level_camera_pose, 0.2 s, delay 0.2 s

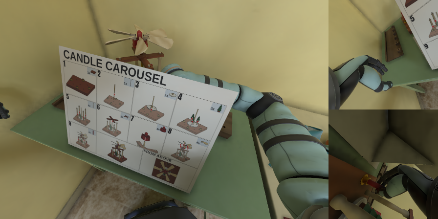R -104 312 341, -41 59 70, -84 5 -54, 9, tips 13 27 105, 20 49 106, 6 48 106. L -400 262 149, 0 100 0, 17 0 -99, 27, tips 12 -19 104, 20 -59 105, 5 -59 105. Base. Head -14 32. Camera 392, 6 77 64, 100 -8 0
R474578335459559570416505446009t500500500i500500500m500500500 L400565287500600500517500401027t500500500i500500500m500500500 B500500500 E500500

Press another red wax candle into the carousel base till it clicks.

R474576335459559570416505446000t501506499i499497499m499497499 L400565287500600500517500401028t500501500
